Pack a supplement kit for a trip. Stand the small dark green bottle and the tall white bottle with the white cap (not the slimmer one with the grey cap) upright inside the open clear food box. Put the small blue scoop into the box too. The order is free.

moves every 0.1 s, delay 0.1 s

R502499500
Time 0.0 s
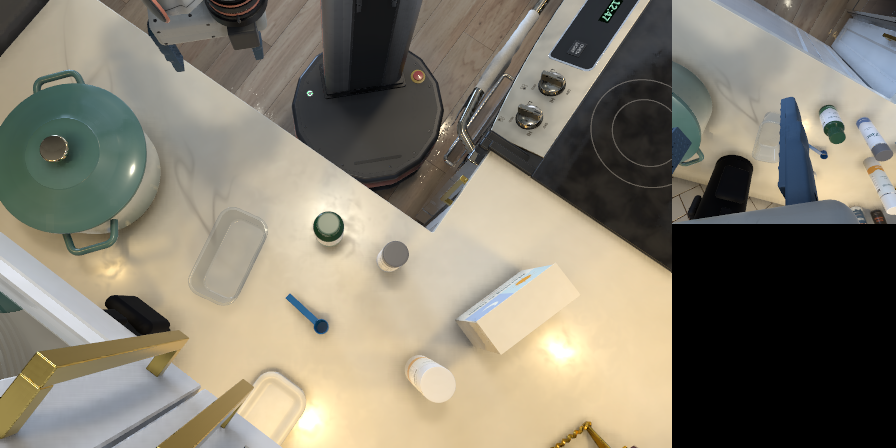C581 R469664337500600500599500516096e421636372

R505500498499501499500
R508501494498504497500
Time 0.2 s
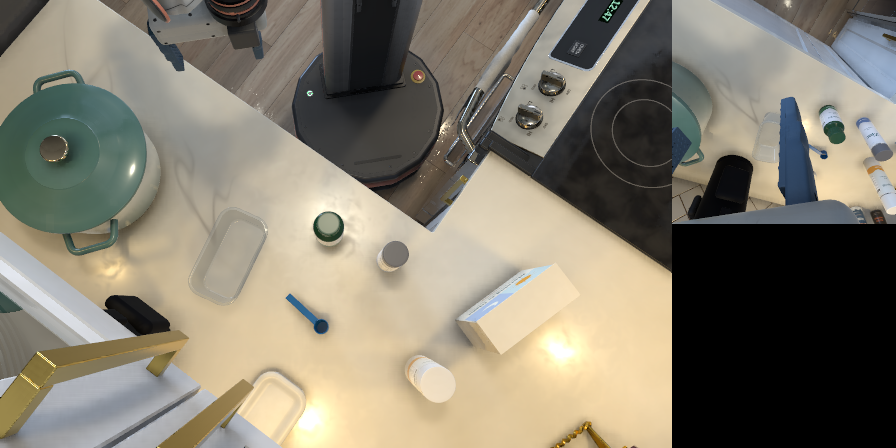C581 R469664337501600500599499516096e421637372

R512502488497508494500
R517502479496513490500
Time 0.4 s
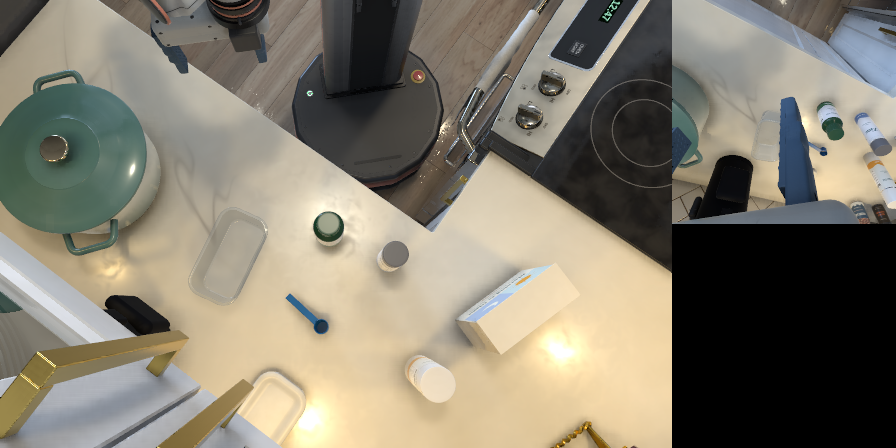C581 R471665335504600498599497511096e421637372

R519502473495517487500
R519501471494519485500e501523489
